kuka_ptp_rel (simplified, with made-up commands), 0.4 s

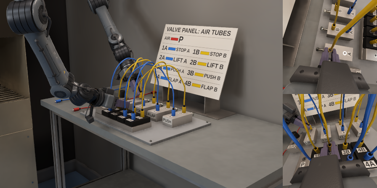R joints 4 32 -85 71 36 16 35, 292 -75 80, 66 66 -36, 71 -71 0, 13. L joints 8 42 -70 90 -1 -20 36, 329 134 73, 42 -43 -80, -71 -71 0, 14. Torso joints 746. Base. Camera 488 -1405 472, -9 96 -25, 100 9 -1

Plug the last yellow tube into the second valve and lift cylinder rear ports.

R: PTP_REL {A1 -0.19, A2 -0.38, A3 0.13, A4 -0.93, A5 -0.14, A6 0.31, A7 0.24}
R: GRIP(0.0)
L: PTP_REL {A1 -0.05, A2 -0.31, A3 -0.10, A4 -0.61, A5 -0.23, A6 -0.14, A7 -0.03}
L: GRIP(0.5)
